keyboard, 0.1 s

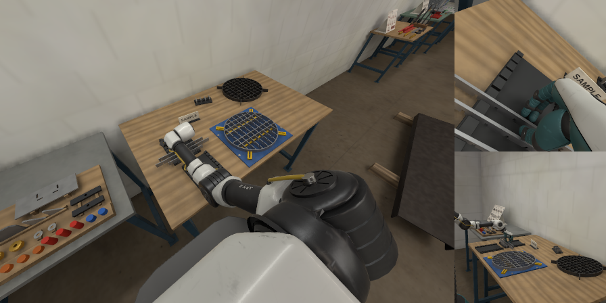R -261 666 548, -1 100 0, -60 0 80, 12, tips 15 33 124, 24 60 126, 7 60 125, -10 41 66, -21 39 60. Base. Head -38 52. Camera 699, 0 79 61, 100 0 0

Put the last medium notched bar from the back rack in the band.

> x9 thumb 0 2 0 index 0 -3 0 middle 0 -2 0
